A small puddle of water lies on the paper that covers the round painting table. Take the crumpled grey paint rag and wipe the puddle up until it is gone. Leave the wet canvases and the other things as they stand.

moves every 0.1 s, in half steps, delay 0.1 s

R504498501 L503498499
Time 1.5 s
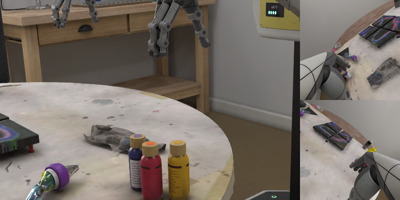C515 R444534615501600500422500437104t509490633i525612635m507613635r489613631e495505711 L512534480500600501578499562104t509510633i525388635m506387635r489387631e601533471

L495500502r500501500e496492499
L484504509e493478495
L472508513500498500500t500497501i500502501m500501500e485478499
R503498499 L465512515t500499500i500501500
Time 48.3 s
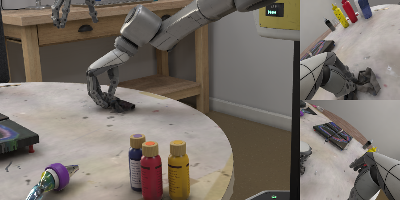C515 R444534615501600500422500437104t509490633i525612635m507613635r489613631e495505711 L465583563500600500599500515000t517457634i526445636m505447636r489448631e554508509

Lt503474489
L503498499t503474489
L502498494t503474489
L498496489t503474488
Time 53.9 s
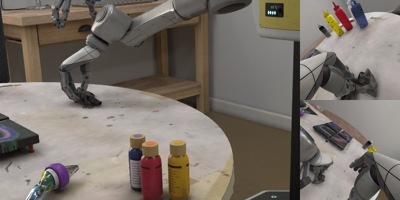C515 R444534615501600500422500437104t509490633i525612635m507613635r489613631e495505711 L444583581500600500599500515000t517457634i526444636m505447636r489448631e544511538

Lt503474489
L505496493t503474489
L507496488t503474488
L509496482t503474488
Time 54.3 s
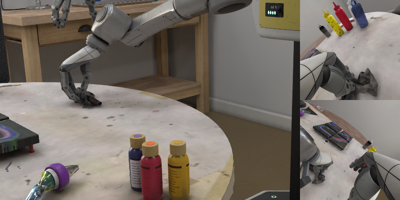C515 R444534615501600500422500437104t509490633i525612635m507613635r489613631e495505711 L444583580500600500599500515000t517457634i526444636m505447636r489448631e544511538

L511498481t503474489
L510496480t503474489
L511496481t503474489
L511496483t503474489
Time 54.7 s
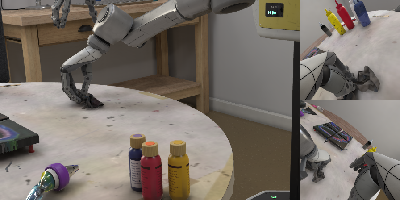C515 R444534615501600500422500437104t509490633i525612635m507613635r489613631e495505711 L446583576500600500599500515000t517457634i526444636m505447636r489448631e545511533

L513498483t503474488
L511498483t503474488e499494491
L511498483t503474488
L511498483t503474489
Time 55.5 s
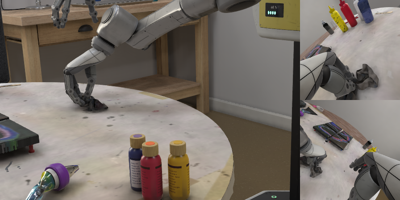C515 R444534615501600500422500437104t509490633i525612635m507613635r489613631e495505711 L449583569500600500599500515000t517457634i526444636m505447636r489448631e547509525

L513498483t503474488
L513496483t503474488
L514496484t503474489
L516498485t503474489
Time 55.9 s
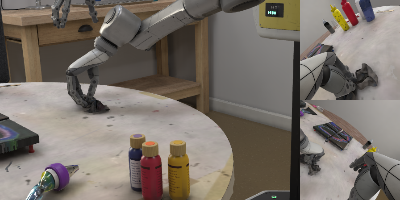C515 R444534615501600500422500437104t509490633i525612635m507613635r489613631e495505711 L451583566500600500599500515000t517457634i526444636m505447636r489448631e548509521

L516498485t503474489
L516500487t503474489
L514498484t503474488
L516498487t503474488
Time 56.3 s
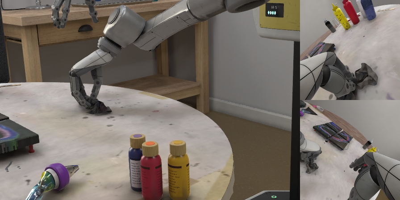C515 R444534615501600500422500437104t509490633i525612635m507613635r489613631e495505711 L454583563500600500599500516000t517457634i526444636m505447636r489448631e550509516

L516498487t503474488
L514498486t503474489
L514496484t503474489e504492489
L516496485t503474489
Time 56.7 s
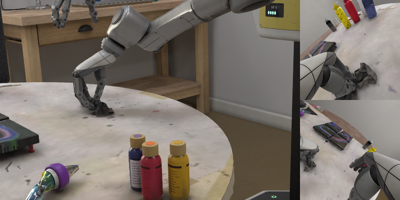C515 R444534615501600500422500437104t509490633i525612635m507613635r489613631e495505711 L457583560500600500599500515000t517457634i526444636m505447636r489448631e552509513

L516498485t503474489
L514502490t503474489
Lt503474488
Lt503474488
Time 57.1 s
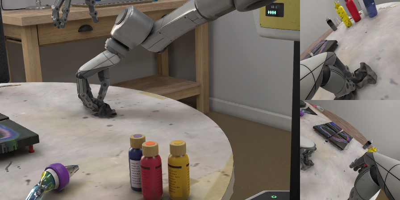C515 R444534615501600500422500437104t509490633i525612635m507613635r489613631e495505711 L459583558500600501599500515000t517457634i526444636m505447636r489448631e553507509

Lt503474489
L503496499t503474489
L503488497t503474489
L505478493500496500500t503474489
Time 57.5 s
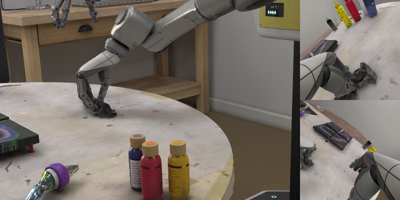C515 R444534615501600500422500437104t509490633i525612635m507613635r489613631e495505711 L459583558500600500599500515000t517457634i526444636m505447636r489448631e553507509

L507468488500492500500t503474488
L511460481500490500500t503474488
L515458471500490500500t503474488
L517458461500488500500t503474489
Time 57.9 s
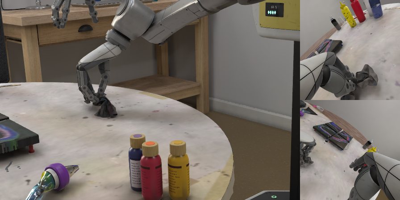C515 R444534615501600500422500437104t509490633i525612635m507613635r489613631e495505711 L460576554500600500598500521000t517457634i526444636m505447636r489448631e554504507

Re496504499 L519462454500488500500t503474489e514470475
L521466448500486500500t503474489
L523472444499486497500t503474489
L523478444501488498500t503474489
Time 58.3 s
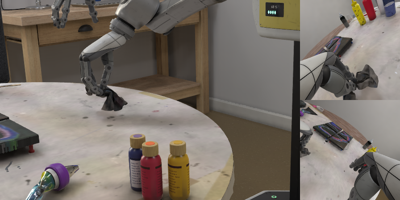C515 R444534615501600500422500437104t509490633i525612635m507613635r489613631e495505711 L464569545499600500595500530000t517457634i526444636m505447636r489448631e558498500

L520482448500488500500t503474488
L520488448500488500500t503474488
L517492455500490500500t503474488e515488482
L515494465498492499500t503474489e511492487
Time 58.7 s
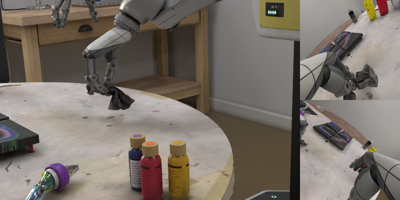C515 R444534615501600500422500437104t509490633i525612635m507613635r489613631e495505711 L468566534500600501593500538000t517457634i526444636m505447636r489448631e563496494

L510496480t503474489e504498495
Lt503474489
Lt503474489
Lt503474488
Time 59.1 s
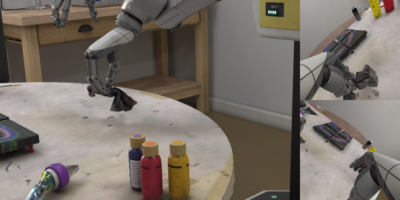C515 R444534615501600500422500437104t509490633i525612635m507613635r489613631e495505711 L469566530500600500592500540000t517457634i526444636m505447636r489448631e565494491

Lt503474488
Lt503474488
Lt503474489
Lt503474489
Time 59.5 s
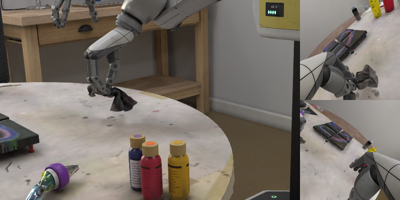C515 R444534615501600500422500437104t509490633i525612635m507613635r489613631e495505711 L469566530500600500592500540000t517457634i526445636m505447636r489448631e565494491

Lt503474489
Lt503474489
L501498503t503474488
L498498512502502501500t503474488
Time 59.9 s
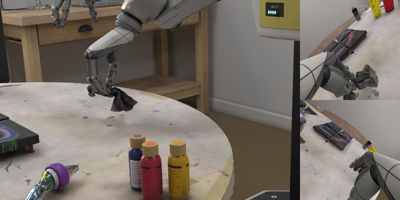C515 R444534615501600500422500437104t509490633i525612635m507613635r489613631e495505711 L469566530500600500592500540000t517457634i526444636m505447636r489448631e565494491

L492500522502506501500t503474488
L486506533500510500500t503474489
L481510540500510500500t503474489
L479512544500510500500t503474489
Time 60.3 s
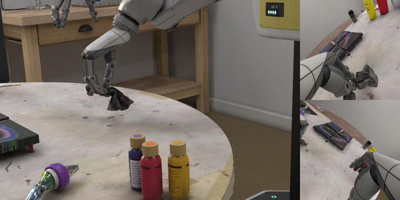C515 R444534615501600500422500437104t509490633i525612635m507613635r489613631e495505711 L466567535500600500593500536000t517457634i526444636m505447636r489448631e563496494

L480514548500512500500t503474489e474514535
L480520548499514502500t503474488e474518535
L479526545499514502500t503474488e475524538
L482532542499512502500t503474488e475526538
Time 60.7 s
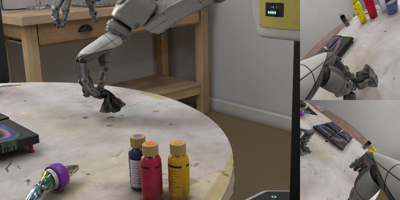C515 R444534615501600500422500437104t509490633i525612635m507613635r489613631e495505711 L461571545501600500596499527000t517457634i526444636m505447636r489448631e558498501

L484534537502512501500t503474489
L488536527502512501500t503474489
L490536520499510502500t503474489
L494528517499508502500t503474489
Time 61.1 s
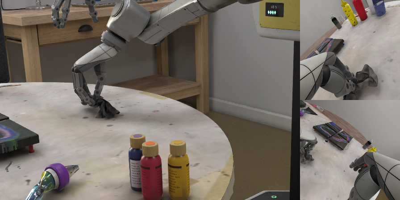C515 R444534615501600500422500437104t509490633i525612635m507613635r489613631e495505711 L458579552501600500598499519000t517457634i526444636m505447636r489448631e554503507

L495520513499506502500t503474488
L494510511502504501500t503474488
L492502510t503474489
L489498511t503474489
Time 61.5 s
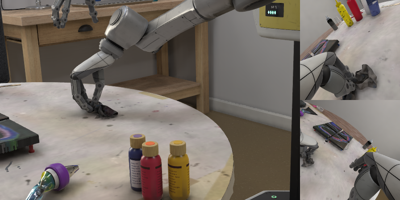C515 R444534615501600500422500437104t509490633i525612635m507613635r489613631e495505711 L456583555501600500599499515000t517457634i526444636m505447636r489448631e553508510

L490498515499500502500t503474489
L490498515t503474489
L489496513t503474488
L490496515t503474488
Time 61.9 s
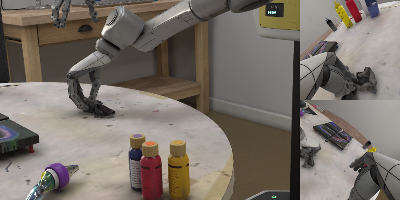C515 R444534615501600500422500437104t509490633i525612635m507613635r489613631e495505711 L453583557500600500599500515000t517457634i526444636m505447636r489448631e551508514

L488496515t503474489
L488498515t503474489
L488500515t503474489
L490500515t503474489
